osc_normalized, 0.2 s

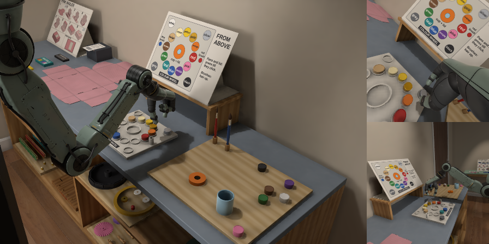R 391 463 97, 2 4 -100, 53 85 5, 21, tips 20 28 149, 20 84 150, 8 52 86, -13 48 76. Base. Camera 554 -799 831, -5 86 -51, 100 7 2

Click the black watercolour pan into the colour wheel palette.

[0.258, -0.241, 0.011, -0.002, -0.002, -0.116, 0.62, 0.000, 0.000, 0.000, 0.000, 0.000, 0.000, -0.003, -0.001, 0.013, 0.000, 0.001, 0.007, 0.000, 0.000, 0.000]
